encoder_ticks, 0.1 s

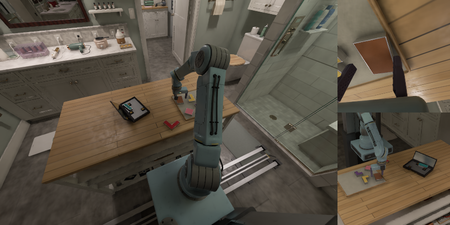R joints 31 42 24 97 -37 53 4, 582 -138 45, 0 -1 -100, 24 97 -1, 71. Torso joints 510. Camera 11 155 633, 59 -24 -77, -38 -93 0
2396,2528,2320,3152,1629,2652,2090,71,510

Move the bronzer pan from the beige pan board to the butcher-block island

2393,2539,2314,3157,1628,2634,2099,71,510
